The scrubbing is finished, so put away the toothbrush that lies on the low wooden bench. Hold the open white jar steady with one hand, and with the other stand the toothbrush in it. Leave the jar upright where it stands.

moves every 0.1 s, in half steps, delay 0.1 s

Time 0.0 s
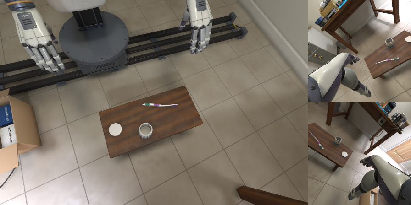C569 R425607331500600500537500407096t515488623i521606624m504606625r487607622l472604602e342584325 L539601353500600500463500593096t515512623i521394624m504394625r487393622l472396602e555593444

hold
Lm500502500
Li498500500m500519499r500511501l500502501
Li496500500m500544485r500542494l502524507
Li495500500m502554462r502563467l506554496
Lm502539457r503549448l507560468
Li498500500m502516471r502521458l504536455
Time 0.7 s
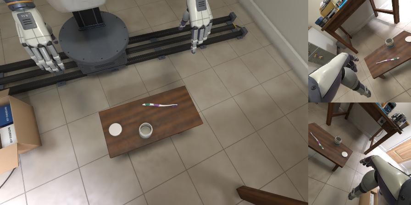C569 R425607331500600500537500407096t515488623i521606624m504606625r487607622l472604602e342584325 L539601353500600500463500593075t515512623i517395624m505448598r489451601l476440605e555593444

Ll501510466
Lm500501494l500500487
Rt500501500i500499500m500499500r500499500l500499500 Lt500499500i500501500m500500495r500499495l501499495
R508508494500502496500t500505501i500495501m500495500r500495500l500497502e494500501 L499510494t500488501i500511501r500499496l501499497
R521520480501506488500i500494501e490500503 L496528484500502500500t500485501i500513501
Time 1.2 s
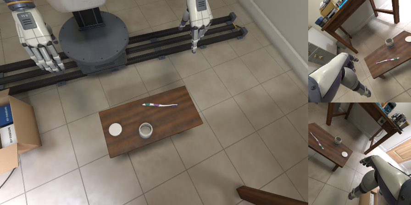C569 R425607331500600500537500407096t515489623i521604625m504606625r487606622l472603603e342584325 L539601353500600500463500593069t515511623i515396624m506457575r490460568l479461561e555593444

R538536465503510480500t500504501m500495500r500496500e490516503 L492550472500506500500t500487498i500515494l500500499
R551550451504512473500t500506501i500497500m500499500r500498500l500498501e497536504 L490568463500508500500t500489492i500514486
R561558444504512469500t500501500i500501500m500498500e497552504 L491576457500508500500t501488484i501513484
R562562441501514468500i500501500m500499500e507568505 L490578455500506500500t501490486i501510490
R564562442502514470500e512572505 L489578456500506500500t500489490i501510496
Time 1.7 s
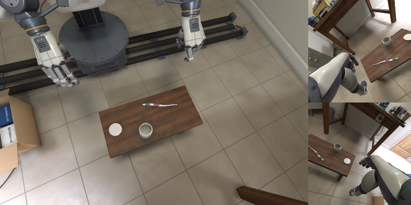C569 R438617321520598502528497404089t515495624i521600625m504600625r488600622l472600605e341590325 L537616345500600500468499595033t516487613i516422610m506456574r490460566l479461560e555598441

R564564442502514470500 L489580456500506500500t499495498i499498500
R566564441502514470500 L489580456500508500500t500496498i500503498m500500499r500500498l500500499
R565562444502514470500 L489578456497508499500t501497499i501504499m501500500r500500499l501500500
R566564441502514470500 L490580455497506499500t501497499m500500501r500500501
R564562442502514470500 L491580457500506500500m500500501r500500501
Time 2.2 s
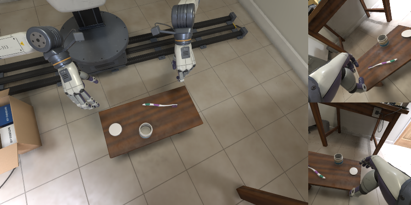C569 R455633306544590501515494401091t515494624i521600625m504600625r488600622l472600605e347607327 L534636334500600500474500597020t517478606i517430607m507456574r490460565l479461559e552607435

R564562442503514467500e532556515 L490580458500506500500t500499500i500500501
R564564442502514465500e538554516 L490582458499506498500t500499500i500502500m500500499r500500499l500500499
R563564443502516465500 L490580458499506498500i499500500r500499500l499500500
R562560445502516465500 L490580460500508500500t500498500i500502499r500500499l500500499
R556554451504516464500 L490580460498508501500t500499500i500499500r500500501l500500501
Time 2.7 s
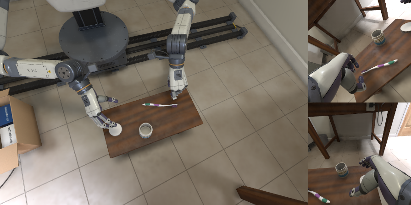C569 R472648291567574497501495400091t515494624i521600625m504600625r488600622l472600605e356621331 L532656323500600501479499598017t517476606i517432607m506456574r490460566l478461559e547616428

R549548459504516464500 L490582463498508501500m500500501
R537540467503516467500 L492576468499508498500
R528530476501514472500 L495564473499508498500
R519520484501512479500 L495550482499506498500l500500499e488510486
R514514488502508486500 L496536488498504501500e491508491
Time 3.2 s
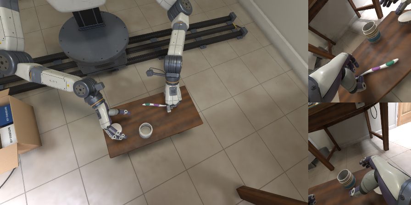C569 R483658282583554490488499401091t515494624i521600625m504600625r488600622l472600605e366634339 L530675315500600501486499599017t517475606i517431607m506456575r490460567l478461560e540624421

R509510491500504491500 L500522496e496506497
R504504495
hold
hold
hold
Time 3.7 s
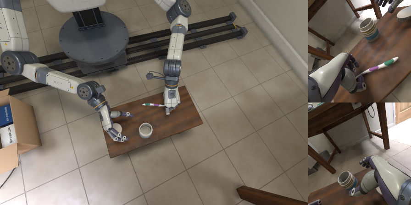C569 R484659281586550487486500401091t515494624i521600625m504600625r488600622l472600605e369638341 L529679314500600500488500599017t517475606i517431607m506456575r490460567l478461559e539625420

Lt500498500i500501500
L500504500i500502500m500500499r500500499
L500510500t500497500i500504500
L500514500i500502500
L500514500t500499500i500500501
L500512500t500499499i500502499
L500512500t500501500i500501500m500500501
